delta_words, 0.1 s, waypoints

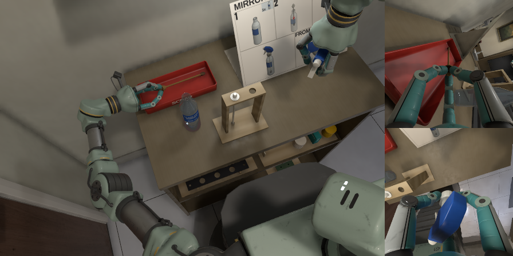R 259 594 439, 0 100 0, 87 0 -49, 27, tips 0 -25 145, 18 10 146, -17 9 146. L -206 812 530, 81 31 50, 26 -95 16, 7, tips 0 10 146, 10 -6 146, -11 -6 147. Base. Camera 883, -9 90 42, 99 10 0

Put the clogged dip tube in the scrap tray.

R right 0 tipaway 0 close 15t501531481i469475473m528482481 L right 0 tipaway 0 open 8t500505500i504497500m496497500 B500500500
